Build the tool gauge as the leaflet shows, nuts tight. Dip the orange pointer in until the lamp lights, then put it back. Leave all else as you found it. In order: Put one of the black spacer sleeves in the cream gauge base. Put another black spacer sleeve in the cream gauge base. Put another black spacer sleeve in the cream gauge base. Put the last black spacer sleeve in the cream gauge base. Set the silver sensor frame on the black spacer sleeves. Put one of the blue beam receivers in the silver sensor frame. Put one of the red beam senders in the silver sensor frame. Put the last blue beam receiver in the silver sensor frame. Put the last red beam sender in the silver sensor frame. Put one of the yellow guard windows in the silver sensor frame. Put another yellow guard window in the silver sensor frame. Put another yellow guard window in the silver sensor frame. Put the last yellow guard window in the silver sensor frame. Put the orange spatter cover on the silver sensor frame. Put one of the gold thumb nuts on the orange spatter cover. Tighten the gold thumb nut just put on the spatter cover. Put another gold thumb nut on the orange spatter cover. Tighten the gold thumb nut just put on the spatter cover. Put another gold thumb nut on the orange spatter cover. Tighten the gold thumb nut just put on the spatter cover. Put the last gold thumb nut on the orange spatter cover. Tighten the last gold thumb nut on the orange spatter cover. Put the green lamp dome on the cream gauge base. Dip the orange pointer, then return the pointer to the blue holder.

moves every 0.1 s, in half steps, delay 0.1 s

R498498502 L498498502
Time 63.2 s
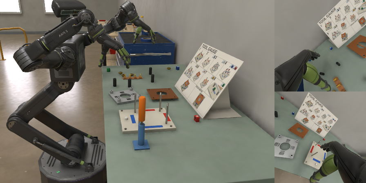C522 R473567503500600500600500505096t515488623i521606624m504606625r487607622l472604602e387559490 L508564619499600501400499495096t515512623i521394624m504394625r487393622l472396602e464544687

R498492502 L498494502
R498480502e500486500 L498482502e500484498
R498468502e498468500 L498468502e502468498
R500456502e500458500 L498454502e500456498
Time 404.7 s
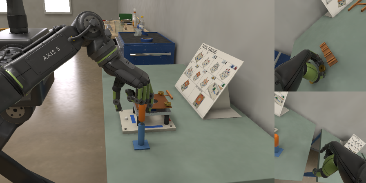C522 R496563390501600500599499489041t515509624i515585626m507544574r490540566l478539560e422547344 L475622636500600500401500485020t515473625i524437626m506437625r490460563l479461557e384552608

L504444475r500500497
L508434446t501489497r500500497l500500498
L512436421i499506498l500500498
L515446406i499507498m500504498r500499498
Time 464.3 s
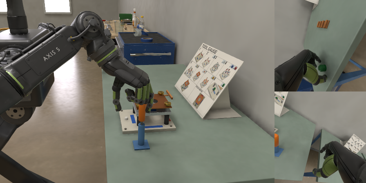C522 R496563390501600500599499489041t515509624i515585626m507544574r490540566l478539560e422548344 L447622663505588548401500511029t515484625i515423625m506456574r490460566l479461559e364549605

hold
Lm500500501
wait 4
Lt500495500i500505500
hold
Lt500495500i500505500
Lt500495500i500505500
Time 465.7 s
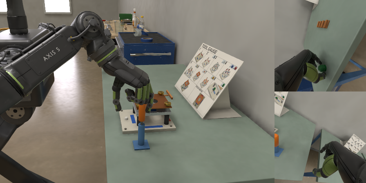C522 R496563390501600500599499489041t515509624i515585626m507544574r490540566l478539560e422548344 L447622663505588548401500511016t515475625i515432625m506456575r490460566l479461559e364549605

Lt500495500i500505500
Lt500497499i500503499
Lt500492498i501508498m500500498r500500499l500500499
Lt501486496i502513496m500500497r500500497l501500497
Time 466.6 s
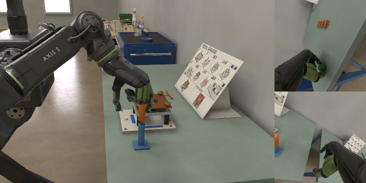C522 R496563390501600500599499489041t515509624i515585626m507544574r490540566l478539560e422548344 L447622663505588548401500511009t515471624i515436625m507456570r490460562l479460556e364549605

L503488493t501483495m500500497r500500497l500500498
L507472484500502500500m500500497l500500498
L517464462500508500500i502517494m500500497r500499498l500499498
L529466434500512500500
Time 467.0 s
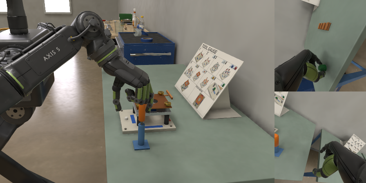C522 R496563390501600500599499489041t515509624i515585626m507544574r490540566l478539560e422548344 L448618660506588548401500512009t515471624i516436626m507456566r490460559l479460553e363549605

L539472414500514500500m500500497r500499498l500499499
L546480404500516500500
L549486402500516500500e502502502
L549490400498516500500m500499499r499498499l500499499e511508504
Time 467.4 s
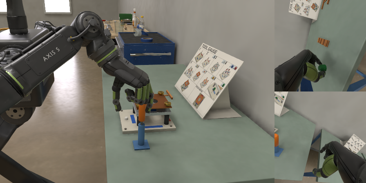C522 R496563390501600500599499489041t515509624i515585626m507544574r490540566l478539560e422548344 L457613641511588547403500523009t515471624i515437625m507456563r490459557l478459552e361546604

L549492402498516500500e518508507
L547492404500516500500
L547490404500516500500
L543492403498516500500
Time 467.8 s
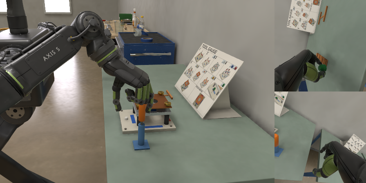C522 R496563390501600500599499489041t515509624i515585626m507544574r490540566l478539560e422548344 L468611620516588545406499535010t515471624i515437625m507455562r490458556l478458551e365548605

L541490403498516500500
L539490401500516500500
L537490400500516498500
L530494397500516498500
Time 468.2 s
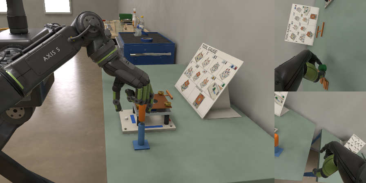C522 R496563390501600500599499489041t515509624i515585626m507544574r490540566l478539560e422548344 L477609598522588543411500546010t515471624i515437625m507455562r490458556l478458551e373550607

L526496396500516500500
L526496396500516500500
L524496396498516500500
L517496395498516500500
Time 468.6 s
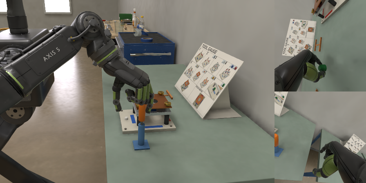C522 R496563390501600500599499489041t515509624i515585626m507544574r490540566l478539560e422548344 L483609575527588540417500556010t515471624i515437625m507455562r490458556l478458551e385552609

L511494392500516500500e572508495
L505492391500516500500e574508491
L501492394500516500500e575512486
L497496395500516500500
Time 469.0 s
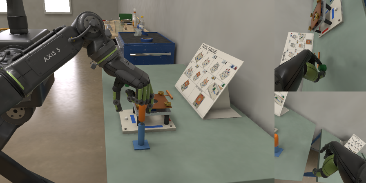C522 R497563390501600500599499489041t515509624i515585626m507544574r490540566l478539560e422548344 L485608554531588536424500565010t515471624i515437625m507455562r490458556l478458551e401555607

L495498393500516500500
L493500394500516500500
L491500394500516500500
L485498393498516500500e587514452
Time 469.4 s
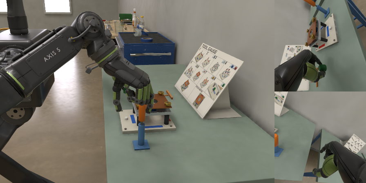C522 R497563390501600500599499489041t515509624i515585626m507544574r490540566l478539560e422548344 L485608528535588532433499574010t515471624i515437625m507455562r490458556l478458551e419559601

L483498393498516500500
L483496395500516500500
L487494397500516498500
L489494396500516498500
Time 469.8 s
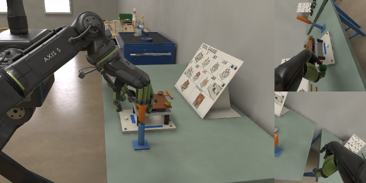C522 R497563389501600500599499489041t515509624i515585626m507544574r490540566l478539560e422548344 L481607504539588527443500582010t515471624i515437625m507455562r490458556l478458551e438563589

L488492399500516500500e570502418
L488484403500516500500e562492417
L501494429500516500500
L525522471498514500500
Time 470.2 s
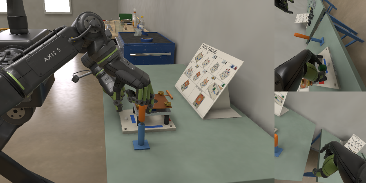C522 R497563389501600500599499489041t515509624i515585626m507544574r490540566l478539560e422548344 L480605481542588523453499588010t515471624i515437625m507455562r490458556l478458551e454564570

L539538501498510500500
L534534510498506498500
L520522509
L507508503500502500500
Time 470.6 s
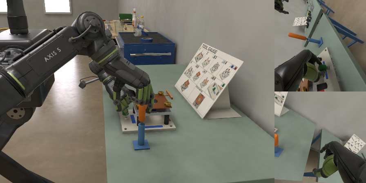C522 R497563390501600500599499489041t515509624i515585626m507544574r490540566l478539560e422548344 L487613480543588520459500591010t515471624i515437625m507455562r490458556l478458551e454567569

hold
hold
hold
hold
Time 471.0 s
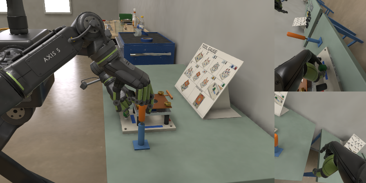C522 R497563389501600500599499489041t515509624i515585626m507544574r490540566l478539560e422548344 L488613480543588520460499591010t515471624i515437625m507455562r490458556l478458551e453567569

hold
L497498505
Lt503482495
L496498503
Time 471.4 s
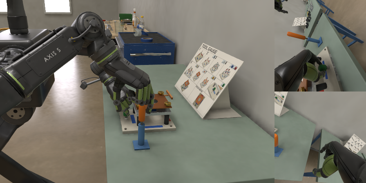C522 R497563389501600500599499489041t515509624i515585626m507544574r490540566l478539560e422548344 L487613480543588520460500591010t515471624i515437625m507455562r490458556l478458551e453567569

hold
hold
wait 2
Lt501482494
hold
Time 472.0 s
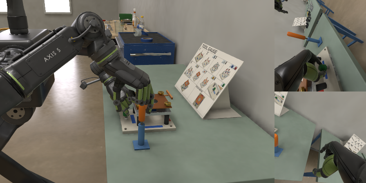C522 R497563389501600500599499489041t515509624i515585626m507544574r490540566l478539560e422548344 L487613480543588520460500591010t516471625i515437625m507455562r490458556l478458551e453567570

hold
hold
L498502500
L498506498
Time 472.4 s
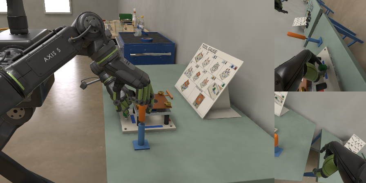C522 R497563389501600500599499489041t515509624i515585626m507544574r490540566l478539560e422548344 L487613480543588520460500591010t516471624i515436625m507455562r490458556l478458551e453567570

L498508498
L496510501
L496510501t500483495
L498510500
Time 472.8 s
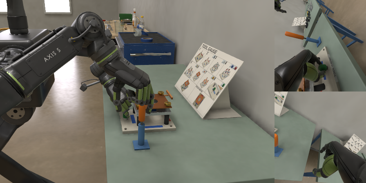C522 R497563389501600500599499489041t515509624i515585626m507544574r490540566l478539560e422548344 L487615480543588520460500591010t516471624i515436625m507455562r490458556l478458551e453569569

L498510500
L496510503
L496510501
L496510501
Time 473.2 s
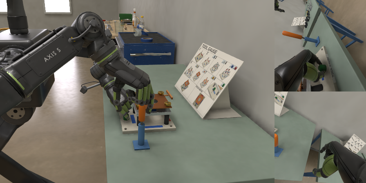C522 R497563389501600500599499489041t515509624i515585626m507544574r490540566l478539560e422548344 L487618480543588520460500591010t514471624i515436625m507455562r490458556l478458551e452570569

L496512501
L496512501
hold
L498498502500500500500t505482495
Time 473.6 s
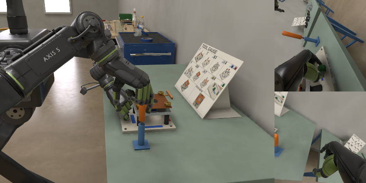C522 R496563389501600500599499489041t515509624i515585626m507544574r490540566l478539560e422548344 L487619480544588519460500591010t513471624i515437625m507455562r490458556l478458551e452571569

hold
hold
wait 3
L494500501500500502500
hold
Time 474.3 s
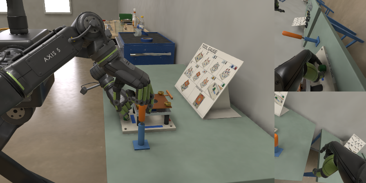C522 R497563389501600500599499489041t515509624i515585626m507544574r490540566l478539560e422548344 L488618480544588519460500591010t514471624i515437625m507455562r490458556l478458551e452571569

hold
hold
hold
L496498501
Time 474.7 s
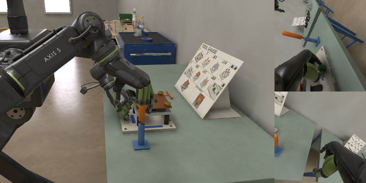C522 R497563389501600500599499489041t515509624i515585626m507544574r490540566l478539560e422548344 L487618480544588519460500591010t514471624i515437625m507455562r490458556l478458551e452571569

L496496501
hold
hold
hold
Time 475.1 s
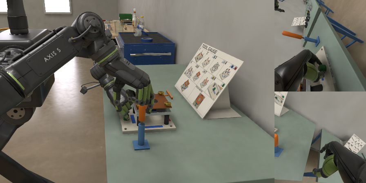C522 R497563389501600500599499489041t515509624i515585626m507544574r490540566l478539560e422548344 L487618480544588519460500591010t514471624i515437625m507455562r490458556l478458551e452571569

hold
hold
hold
Lt505481494i503515495
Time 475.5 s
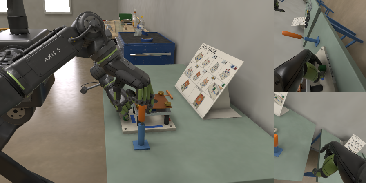C522 R497563389501600500599499489041t515509624i515585626m507544574r490540566l478539560e422548344 L487618480544588519460500591010t514471624i515437625m507455562r490458556l478458551e452571569

hold
hold
Rt500504500i500496500 L494496501t502491498i501508498
Lt499500500i499500500
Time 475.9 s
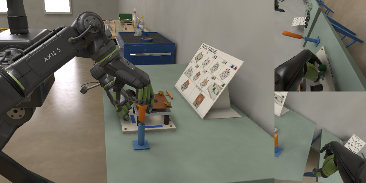C522 R497563389501600500599499489041t515509624i515585626m507544574r490540566l478539560e422548344 L488618480544588519460500591010t515471624i516437625m507455562r490458556l478458551e452571569

Rt500504500i500496500 Lt499503500i499498500
Rt500504500i500495500 Lt500504500i500496500
Lt500510500i500490500m500500502r500501502l500501501
Rt500503500 Lt501510500i500489500m500502507r501503503l501503503
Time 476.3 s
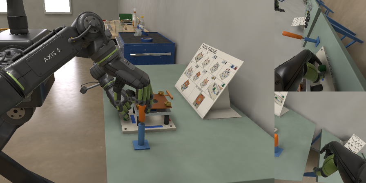C522 R497563389501600500599499489035t515512624i515581626m507544574r490540566l478539560e422548344 L487618480544588519460500592013t514473625i515434625m507455562r490458556l478458551e452571569

Rt501505499i501494499m500500499l501500499 L500498502i500492500m500501508r500502506l501502505
Rt500501500i501500500m499500500l501500500 Lt501503500i500497500m499501507r500501504
Ri500501500 Lm499500505r500500503l500500502
Lm500500504r500500502l500500502
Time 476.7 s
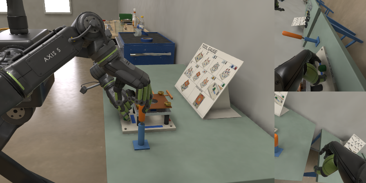C522 R497563389501600500599499489027t515517624i515575625m506544574r490540566l479539559e422548344 L487618480543588519460500591028t515483625i515424625m507457569r490460560l479461555e452571569

L496494501r500500502
Rm501500500 L491486498m500500501r500500502
L485474495r500500502l501500502
L480462493r500500502
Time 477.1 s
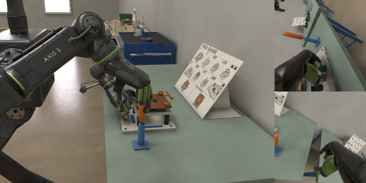C522 R497563389501600500599499489029t515516624i515577625m506544574r490540566l479539560e422548344 L487617480544588519460500591028t515483625i515423626m506457574r490460564l478461557e453570569

R499496514500496500500 L483454495500498500500r500500502
R503496536500490500500 L492452501498494502500l500500501
R505496562500482500500 L499452516497486505500
R508494586500474500500 L503448538495476507500
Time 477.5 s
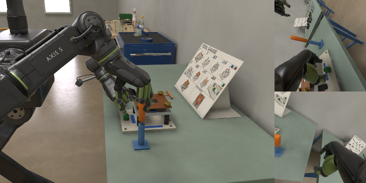C522 R497563393501600500600499492030t515516624i515577625m507544574r490540566l479539560e425548344 L484608478543588520458500591028t515483625i515423626m506457574r490460566l479461559e455566568

R509492604500470500500 L504448554496470509500
R510494610498468500500 L501452561494468511500
R510496610500466500500 L500454565492466512500e480470534
R509500606500468500500 L502456569492466510500e475470539
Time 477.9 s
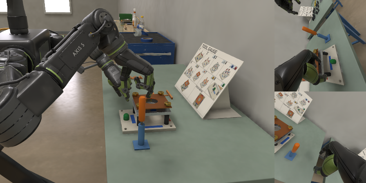C522 R500562413500600499599500514030t515516624i515577625m507544574r490540566l479539560e441550351 L484597489532592524440500580028t515483625i515423626m506457574r490460566l479461559e452560573

R505506597500470500500e563498545 L504456568491466508500e471476542
R505514580500474500500e546502538 L502458567491466508500e470480538
R504520554502482500500 L500458567491466508500e468478536
R500528524502490500500 L500462565491468508500
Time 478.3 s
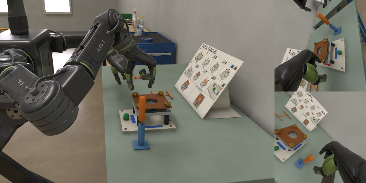C522 R502564434500600499593500536030t515516624i515577625m507544574r490540566l479539560e455550361 L485588503519595524421500562028t515483625i515423626m506457574r490460566l479461559e446555582

R497524507 L500460567491466506500
L500458569489466506500
L501456571489466506500
L501458573489466504500
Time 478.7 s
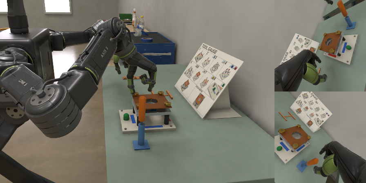C522 R502569437500600500592500540030t515516624i515577625m507544574r490540566l479539560e456552361 L485580518509598520408500540028t515483625i515423626m506457574r490460566l479461559e438551590

L501460573488466502500
L503460571488468502500
L503462571488468502500
L499464571488468502500
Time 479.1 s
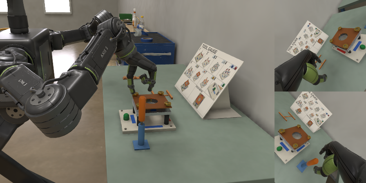C522 R502569437500600500592500540030t515516624i515577625m507544574r490540566l479539560e456552361 L485571533502599511401500515028t515483625i515423626m506457574r490460566l479461559e429549597

L496466566490470500500
L496472556492474499500
L497482541494480499500
L499494529496486501500
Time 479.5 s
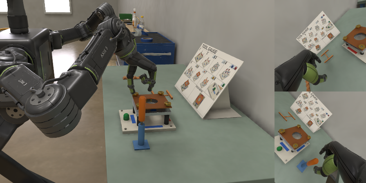C522 R502569437500600500592500540030t515516624i515577625m507544574r490540566l479539560e456552361 L485564547499600503400500493028t515483625i515423626m506457574r490460566l479461559e420547601

L499500518498490500500
L499500506
hold
hold
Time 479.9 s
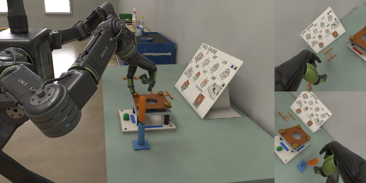C522 R502569437500600500592500540030t515516624i515577625m507544574r490540566l479539560e456552361 L486564551499600501401499485028t515483625i515423626m506457574r490460566l479461559e418547602

hold
hold
R498498498 L497498496
R497498496
hold
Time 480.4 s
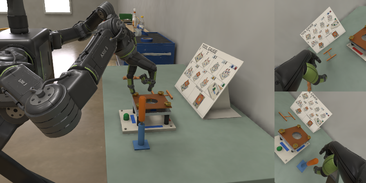C522 R502569437500600500592500540030t515516624i515577625m507544574r490540566l479539560e456552361 L485564551499600501401499485028t515483625i515423626m506457574r490460566l479461559e418547602

L498498498
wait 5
Ri500502500m500500501
Rt500494501i502509501m499501511
Rt500484501i504515502m498514535
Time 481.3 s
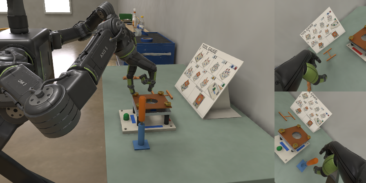C522 R502569437500600500592500540030t515516624i515578625m507544575r490540566l479539560e455552361 L485564551499600501401499485028t515483625i515423626m506457574r490460566l479461559e419547602

Rt501480500i507523499m499537546
Rt501481499i506520498m501557538
Rt500486497i505513497m501543517
Rm501529503
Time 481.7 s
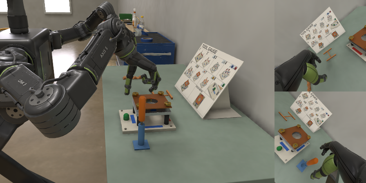C522 R502569437500600500592500540078t515496625i521601625m505577622r490540566l479539560e455552361 L485564551499600501401499485028t515483625i515423626m506457574r490460566l479461559e419547602

Rm500512499
hold
R498500500t500509502i500492502m500493500
R500506500t500517501i500483501m500488500
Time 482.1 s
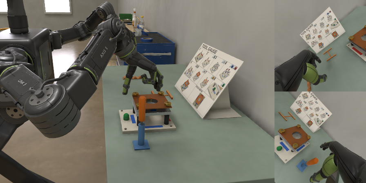C522 R502569437500600500592500540096t515489623i524606624m506605625r490540566l479539560e455552361 L485564551499600501401499485028t515483625i515423626m506457574r490460566l479461559e419547602

R500512498t500516501m500488500
R500518498498500500500t500511500i500489500m500488500
R500522498t500513500i500488500m500488500
R498522498t500507500i500489500m500488500
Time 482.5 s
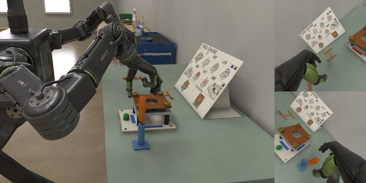C522 R502572437500600499592500540067t515506624i524588625m506590625r490540566l479539560e455553361 L485564551499600501401499485028t515483625i515423626m506457574r490460566l479461559e419547602

R498520498t500506500i500496500m500494500
R498518498t500503500i500497500m500495500
R498516500t500503500i500498500m500496500
R498512500m500498500
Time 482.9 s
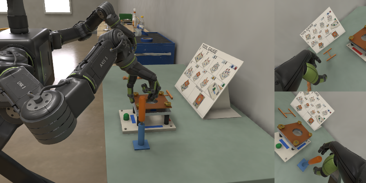C522 R502577436500600499592501540050t515514624i524579625m506580625r490540566l479539560e454555360 L485564551499600501401499485028t515483625i515423626m506457574r490460566l479461559e419547602

R500508500t501510499i500493499m500495499r500500498l500500498
Rt500504500i500498500m500498500r499500500l500500499
R498500498t500499500i500501500m501500500l500499500
Rr500500501l500500501
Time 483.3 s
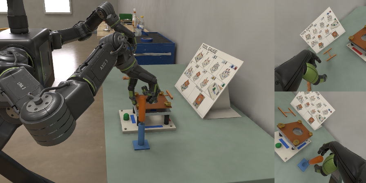C522 R503579437500600499592500540039t515521624i524575625m506576625r490540565l479539559e453556360 L485564551499600501401499485028t515483625i515423626m506457574r490460566l479461559e419547602

Rm500501500
hold
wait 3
Rt500505500i500495500m500495500
hold
